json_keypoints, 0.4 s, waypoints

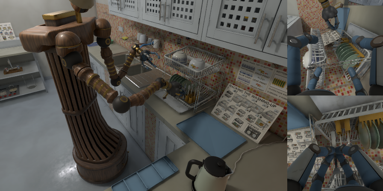R 820 142 188, 66 53 -54, -6 75 66, 9, tips 0 -13 177, 12 0 177, 2 15 178, -16 -2 178. L 498 411 322, 78 -55 -32, -61 -53 -59, 130, tips 0 75 179, 74 0 179, 0 -75 179, -74 0 179. Base. Camera 799 -1179 980, -20 82 -54, 97 24 0
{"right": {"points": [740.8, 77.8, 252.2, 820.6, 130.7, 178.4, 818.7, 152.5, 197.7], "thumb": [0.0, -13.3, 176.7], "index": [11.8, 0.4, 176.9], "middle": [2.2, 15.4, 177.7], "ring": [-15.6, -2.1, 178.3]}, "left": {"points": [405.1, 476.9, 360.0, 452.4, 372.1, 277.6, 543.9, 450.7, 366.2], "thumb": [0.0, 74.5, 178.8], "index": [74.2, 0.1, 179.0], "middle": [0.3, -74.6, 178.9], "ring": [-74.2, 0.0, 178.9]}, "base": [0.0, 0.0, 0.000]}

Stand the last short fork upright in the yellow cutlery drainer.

{"right": {"points": [816.9, 142.9, 235.3, 886.9, 212.0, 165.8, 882.4, 226.6, 178.7], "thumb": [0.0, -12.9, 176.4], "index": [9.7, 0.2, 175.7], "middle": [0.0, 10.9, 175.8], "ring": [-11.0, 0.2, 175.3]}, "left": {"points": [405.5, 477.1, 359.6, 452.6, 372.1, 277.2, 544.4, 450.9, 366.0], "thumb": [0.0, 74.8, 178.8], "index": [74.9, 0.1, 179.0], "middle": [0.3, -75.0, 178.9], "ring": [-74.9, 0.0, 178.9]}, "base": [-0.1, -0.1, 0.000]}
